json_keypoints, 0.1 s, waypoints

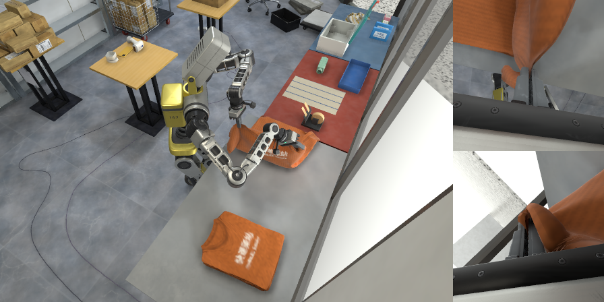R 569 -276 278, 81 -14 -58, -46 46 -76, 3. L 274 -95 274, 13 -17 -98, -52 -85 7, 2. Base. Camera 102 -1110 1391, 6 60 -80, 100 -9 1
{"right": {"points": [472.4, -259.9, 346.7, 574.6, -281.5, 286.4, 563.8, -270.9, 268.8]}, "left": {"points": [258.7, -75.5, 391.5, 268.3, -104.9, 275.0, 280.1, -85.9, 273.4]}, "base": [0.0, 0.0, 0.000]}

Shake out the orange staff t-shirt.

{"right": {"points": [479.4, -245.1, 347.3, 581.8, -267.6, 287.7, 570.4, -256.2, 268.9]}, "left": {"points": [260.7, -68.4, 391.9, 271.5, -96.6, 275.3, 281.7, -79.5, 273.8]}, "base": [0.0, 0.0, -0.033]}
